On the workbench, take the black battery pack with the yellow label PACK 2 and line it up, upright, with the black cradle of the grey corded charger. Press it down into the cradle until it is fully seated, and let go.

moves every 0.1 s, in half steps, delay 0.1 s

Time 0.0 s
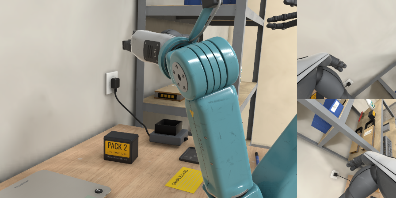C512 R592480470400504502504540591096t515488623i521606624m504606625e693487485 L507500401531490595595500469096t515512623i521394624m504394625e544571360

hold
L492506509497498500500t500496501i500505501m500505500
L482514523495492497500
L466524541489486493500i500505501m500505500
L452532558482482491500t500495501m500501500
L443538569480478491500t500488502i500507501m500502500
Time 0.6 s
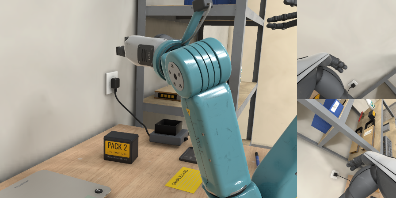C512 R592480470400504502504540591096t515488623i521606624m504606625e693487485 L500504409523497597597494477093t515507624i521400626m504399625e544572360

L439542574478474489500t500496501i500502500
L438544575478474489500t500492501i500505501m500504500
L436544576478474489500t500505499i500496499m500501500
L436542576480474488500
L436542576480474488500
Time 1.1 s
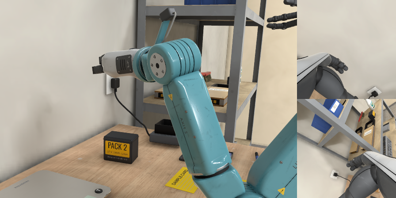C512 R592480470400504502504540591096t515488623i521606624m504606625e693487485 L483516428502514599598482501086t515503625i521402626m504401625e540569363

L439542577478472489500i500499500m500499500
L443542576475472489500
L455538571475472489500
L467534564477470488500
L481530555477470488500
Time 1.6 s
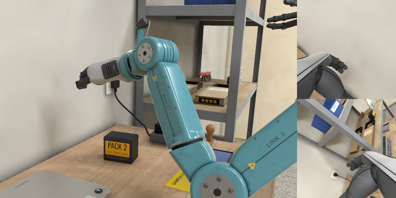C512 R592480470400504502504540591096t515488623i521606624m504606625e693487485 L469528447481535592593475528090t515505625i521401626m504401625e531561373

L491526546475470489500
L504522539475472489500
L513520531476472486500
L522516526476472486500
L529514523477472488500
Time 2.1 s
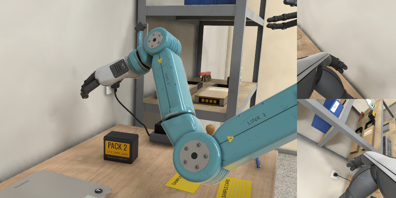C512 R592480470400504502504540591096t515488623i521606624m504606625e693487485 L470534456464556574579475557090t515505625i521401626m504401625e527554387

L531510516480478491500
L523506509485484492500
L518504506489490493500
L517504504492492496500
L513492510497492500500e551520567
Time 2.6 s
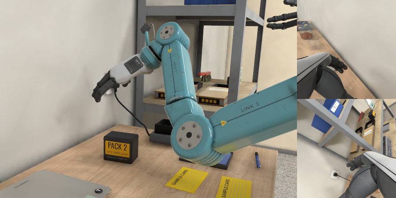C512 R592480470400504502504540591096t515488623i521606624m504606625e693487485 L476536458458568561568479570090t515505625i521401626m504401625e527550397

L516498507493490498500e606538618
L529518504482482491500e611522618
L538528505476476486500e582498586
L538530508476472486500e563484567
L536536512474470488500e559482558
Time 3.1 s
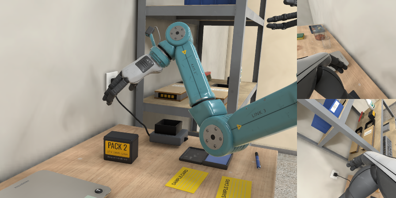C512 R591480470400504502504540591096t515488623i521606624m504606625e693487485 L483540459456578544554484583090t515505625i521401626m504401625e549553421

L528546515474472488500e551484546
L518558516475474489500e538484533
L505568512480478491500e526488522
L495570509484482493500
L492558509491488495500
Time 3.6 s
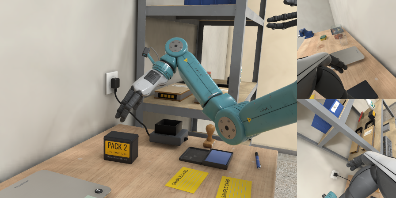C512 R592480470400504502504540591096t515488623i521606624m504606625e693487485 L487556461457589517533498594090t515505625i521401626m504401625e558549429

L491542508495492497500
L494522502
hold
hold
hold
L496520501
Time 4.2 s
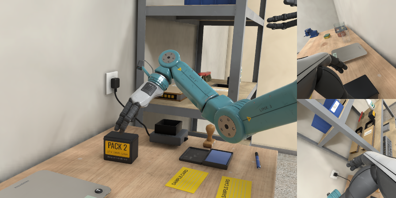C512 R592480470400504502504540591096t515488623i521606624m504606625e693487485 L486561462458590513530500595090t515505625i521401626m504401625e557549430

L492542499
L487558500
L484560503t500498500i500502500m500503500
L485550504t500496500i500504500m500505500
L490536503i500504500m500505500
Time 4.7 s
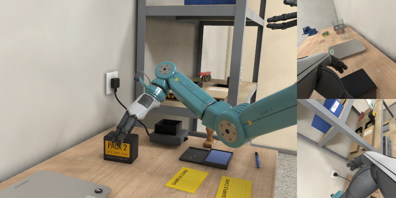C512 R592480470400504502504540591096t515488623i521606624m504606625e693487485 L483573462458590513530500595087t515504625i521402626m504402625e557551428

L494518502t500497500i500504500m500505500
Lt500497500i500504500m500505500
Lt500496500i500504500
Lt500494500i500506500m500505500
Lt500490500i500510500m500509500
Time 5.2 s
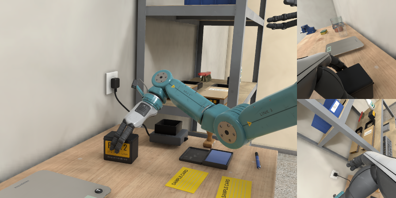C512 R592480470400504502504540591096t515488623i521606624m504606625e693487485 L482577463458590513530500595074t515498625i521409626m504409625e557551427

Lt500490500i500511500m500512500
Lt500490500i500511500m500512500
Lt500502500i500503500m500504500
Lt500488499i500506499m500502499
Lt501473496i500515498m500506498
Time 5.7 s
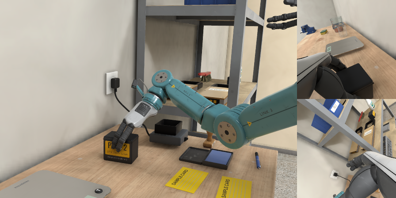C512 R592480470400504502504540591096t515488623i521606624m504606625e693487485 L482577462458590513530500595057t515492625i521420626m504420625e557551427

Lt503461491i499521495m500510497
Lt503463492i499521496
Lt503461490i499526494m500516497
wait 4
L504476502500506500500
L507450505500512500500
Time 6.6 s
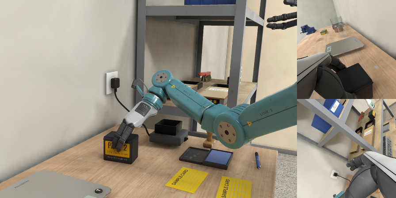C512 R591480470400504502504540591096t515488623i521606624m504606625e693487485 L482576463458590514532500595054t515488625i520420625m504420626e557551427

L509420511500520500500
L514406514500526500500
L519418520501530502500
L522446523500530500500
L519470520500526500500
